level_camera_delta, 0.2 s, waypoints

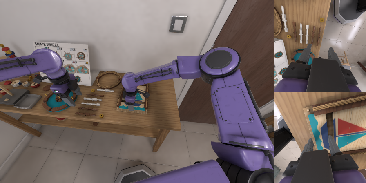R -33 553 373, 0 100 0, 12 0 99, 52. L -308 411 317, 0 100 0, -11 0 -99, 59. Base. Camera 593, 0 75 66, 100 0 0

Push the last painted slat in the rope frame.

R498495478500500500494 L500500500 B500500500
